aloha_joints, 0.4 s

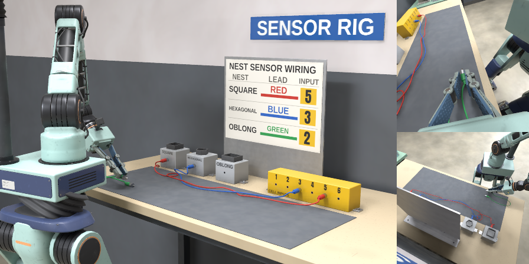R joints -34 35 -1 131 143 -60 167, 280 -14 59, -17 -74 -65, -98 21 1, 13. Torso joints 381. Base. Camera -1170 -1139 517, 86 48 -17, 49 -87 0
[-0.588, 0.607, -0.013, 2.283, 2.491, -1.054, 2.914, 0.09, 0.381, 0.000, 0.000, 0.000]

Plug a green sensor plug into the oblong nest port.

[-0.424, 0.526, -0.045, 2.234, 2.381, -1.003, 2.585, 0.00, 0.381, 0.000, 0.000, 0.000]
